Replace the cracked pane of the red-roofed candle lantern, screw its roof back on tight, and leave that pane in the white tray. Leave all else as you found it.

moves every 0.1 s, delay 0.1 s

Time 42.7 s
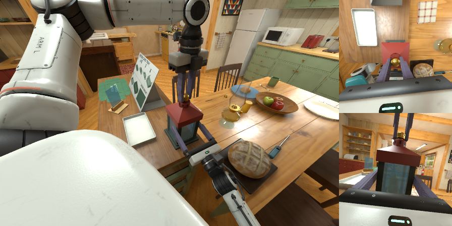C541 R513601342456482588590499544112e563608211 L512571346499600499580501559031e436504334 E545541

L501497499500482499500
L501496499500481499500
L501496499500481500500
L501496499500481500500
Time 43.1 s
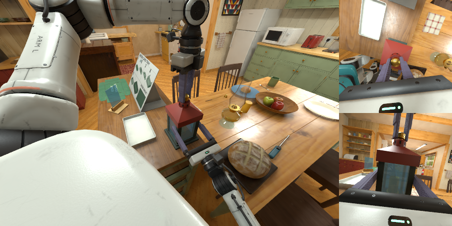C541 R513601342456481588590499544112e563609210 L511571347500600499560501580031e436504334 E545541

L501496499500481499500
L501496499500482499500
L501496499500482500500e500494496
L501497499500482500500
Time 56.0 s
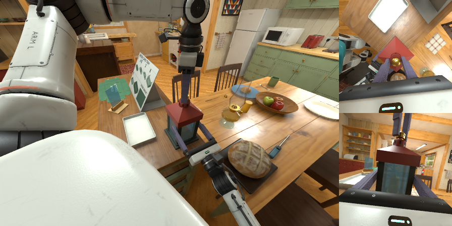C541 R513601342457482588590499544112e563608211 L511570347501600499525501597044e436501332 E545541

L499500500500546500500e499507504
L499500500500549500500
L501500500500551500500
L500500500500551500500e501506504
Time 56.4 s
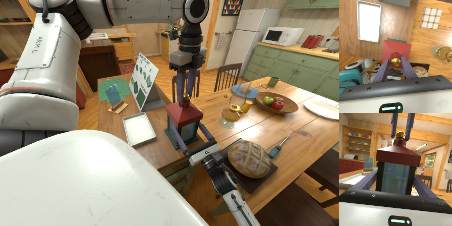C541 R513601342457482588590499544112e563608211 L512570346500600499579501562044e436505334 E545541

L500500500500551500500
L500500500500551500500
L500501500500551501500e501506502
L500500500500551500500
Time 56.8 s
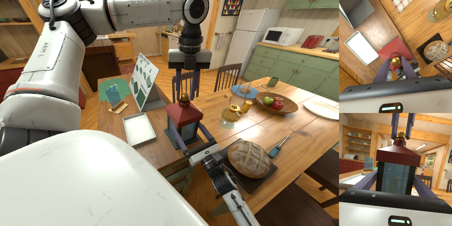C541 R513601342457482588590499544112e563609211 L511570345499600499599501488044e436509336 E545541

L500499500500551500500
L500500500500551500500e500505503
L500501500500551500500
L500501500501551500500
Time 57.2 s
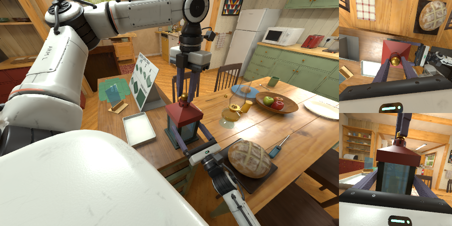C541 R513601342457481588590499544112e563609211 L511570345499600500562501421044e436511337 E545541

L500501500501551500500e501504502
L500500500500551500500
L500499500500551500500
L500500500500551500500e501504501
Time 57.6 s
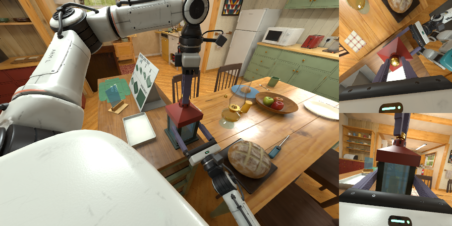C541 R513601342457481588590499544112e563609211 L510571345500600502488501401044e436514339 E545541

L500501500500551500500
L500500500500551500500
L500500501500551500500e501503502
L500500501501551500500
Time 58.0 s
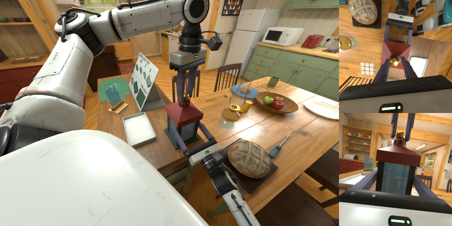C541 R513601342457481588590499544112e563608211 L509570345501600501421501438044e437516339 E545541

L500500500501551500500
L500500499500551500500e500504501
L500500500500551500500
L500500500500551500500
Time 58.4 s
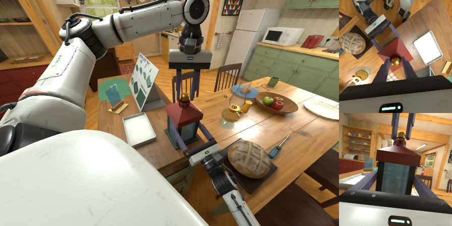C541 R513601342457482588590499544112e563609211 L509571346502600501401501512044e437518340 E545541

L500500500500550500500e501504501
L500500500500549500500
L500500500500542500500
L500500500500530500500
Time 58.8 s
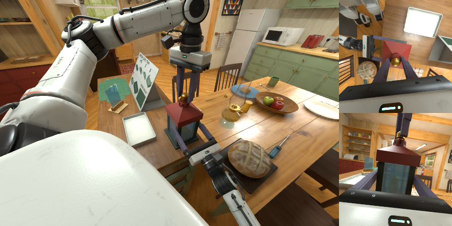C541 R513600342457482588590499544112e563608211 L510570347502600500437501578044e438519341 E545541

L499500500500518500500e499499500
hold
L500500500500501500500
L500500501500500500500
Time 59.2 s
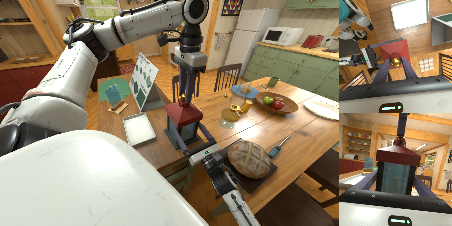C541 R513601342457481588590499544112e563609211 L510570347501600499464501593044e438520341 E545541

hold
L500500500
L500500500500500500460
L500500500500500500460
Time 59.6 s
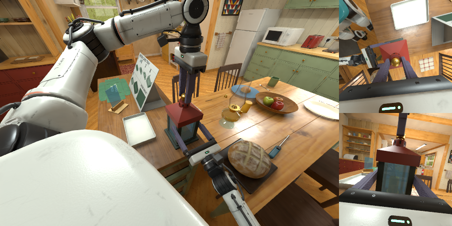C541 R513601342457481588590499544112e563609211 L510570347501600499464501593044e438520341 E545541

L500500500500500500460
L500500500500500500467
hold
hold
L500500499500497500500
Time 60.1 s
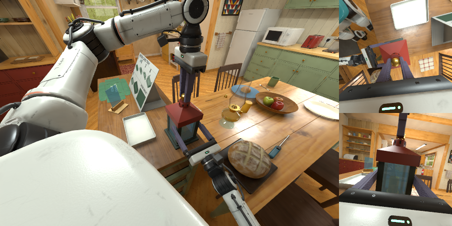C541 R513601342457481588590499544112e563609211 L510570347501600499464501593031e438520341 E545541

L501500499500492500500
L501500499500486500500
L500500499500480500500
L500500499500474500500
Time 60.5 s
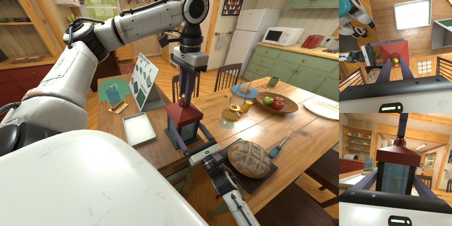C541 R513601342457481588590499544112e563609211 L510570347501600499453501588031e438520341 E545541

L500500499500468500500e499496498
L500500499500465500500
L500500499500463500500
L500500500500463500500e499496499
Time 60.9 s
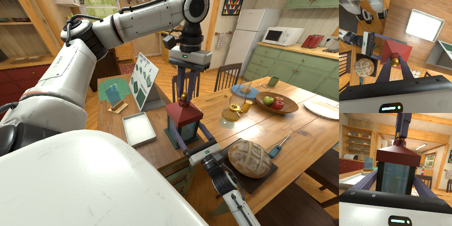C541 R513600342457482588590499544112e563608211 L510570347502600500419501558031e437518340 E545541

L500500500500464500500
L500500500500464500500
L499500500500463500500e498496498
L499500500500467500500
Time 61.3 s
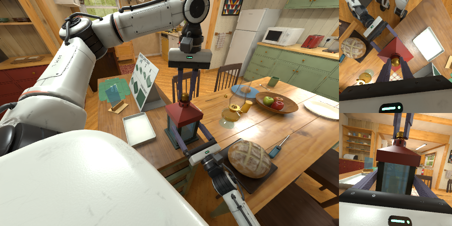C541 R513601342457481588590499544112e563609211 L509570347501600501400501506031e437518340 E545541

L499500500500475500500
L499499500500476500500
L499500499500470500500
L499500499500465500500e497495498
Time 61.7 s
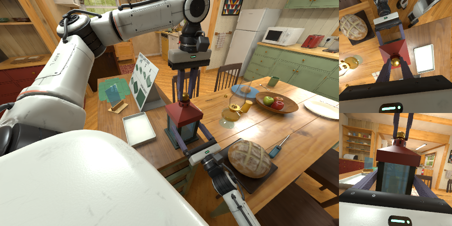C541 R513600342457481588590499544112e563608211 L509570346501600501407501463031e437516340 E545541

L499500499500464500500
L499500499500464500500
L499500499500463500500
L499500499500463500500e498495498
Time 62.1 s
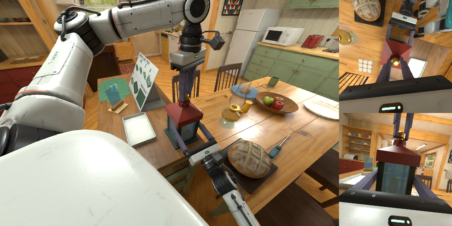C541 R513601342457481588590499544112e563609211 L510570345500600502440501420031e437515339 E545541

L499500499500464500500
L499500499500464500500
L499500499500464500500
L499500499500464500500e498495497
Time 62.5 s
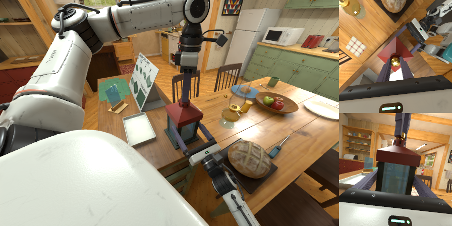C541 R513601342457481588590499544112e563609211 L510570345499600501492501400031e437513338 E545541

L499500499500463500500
L499500499500467500500
L499500499500475500500
L499499499500476500500e498495498
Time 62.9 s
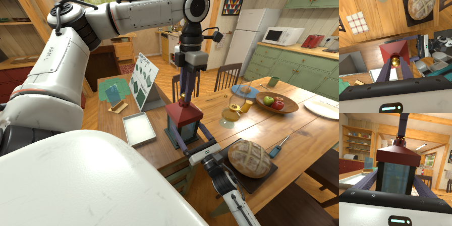C541 R513600342457481588590499544112e563608211 L511570345499600501544501410031e437511338 E545541

L498499499500470500500
L498499499500466500500
L499499499500464500500
L499499498500464500500e500493497
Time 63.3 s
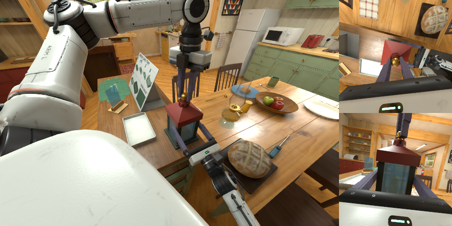C541 R513601342457481588590499544112e563609211 L511570345499600501579501438031e436510337 E545541

L499499498500464500500
L499499498499463500500
L499500498499463500500
L499500498500464500500e500493496
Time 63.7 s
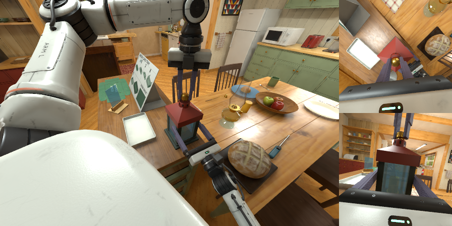C541 R513601342457481588590499544112e563609211 L511570346499600500599501490031e436508336 E545541

L500500498499464500500
L500500498499464500500
L500500498500464500500
L500499498500468500500e499493497
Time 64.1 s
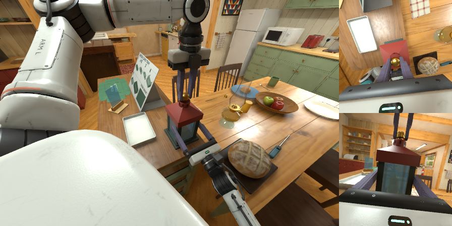C541 R513601342457482588590499544112e563608211 L512570346499600499590501544031e436506335 E545541

L500499498499475500500
L500499498499476500500
L500500498500470500500
L500500498500468500500e500494496
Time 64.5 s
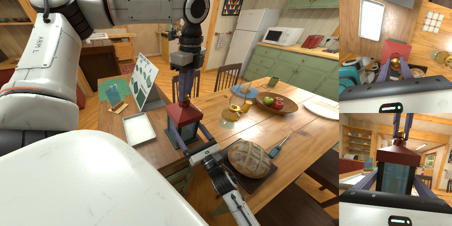C541 R513601342456481588590499544112e563609211 L511570347500600499562501578031e436504334 E545541

L500500498500471499500
L501500498500478499500
L501499498500484500500
L501498498500490500500
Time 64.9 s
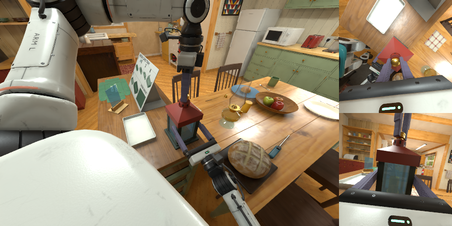C541 R513601342456482588590499544112e563608211 L511570347500600499524501597031e436502333 E545541

L501497499
L501496499
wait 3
L501496499500500499515
L501496499500500499512
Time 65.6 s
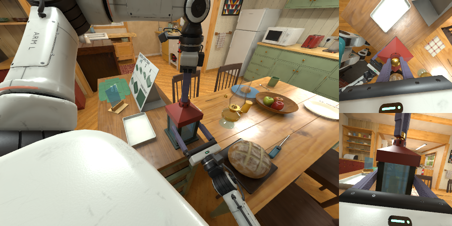C541 R513601342457482588590499544112e563609210 L511570347500600499515501599031e437501332 E545541

hold
hold
hold
L499500500
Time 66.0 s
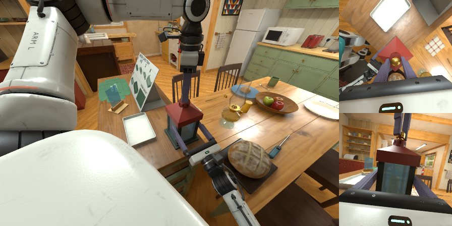C541 R513601342456482588590499544112e563609211 L511569347501600499515501599044e436501332 E545541

L499502500
L499505500
L500505501500505501500
L500503501500513501500e502500500
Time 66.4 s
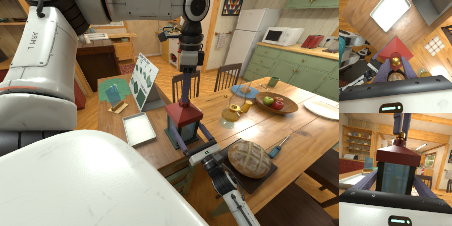C541 R513601342457482588590499544112e563609211 L511570347501600499515501599043e436502333 E545541

L500501500500525500500
L500500500500538500500
L500500501500546500500e499507504
L500500501500549500500
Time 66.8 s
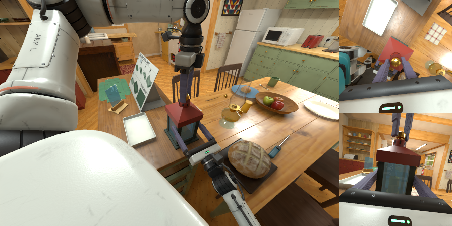C541 R513601342457482588590499544112e563608211 L512570347500600499550501586043e436503334 E545541

L500500500500551500500
L500500500500551500500e500507504
L500500500500551500500
L500500500500551501500
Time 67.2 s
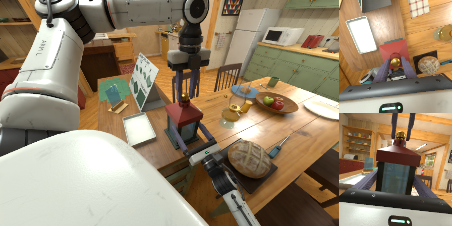C541 R513601342457482588590499544112e563609211 L512570346499600499596501527043e436507335 E545541

L500501500500551501500e502505502
L500500500500551500500
L500499500500551500500
L500500500500551500500e501505503
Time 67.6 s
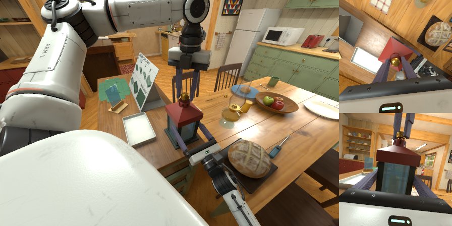C541 R513600342457482588590499544112e563608211 L511570345499600500587501451043e436509337 E545541

L500501500500551500500
L500500499500551500500
L500501500500551500500e501504502
L500500500501551500500
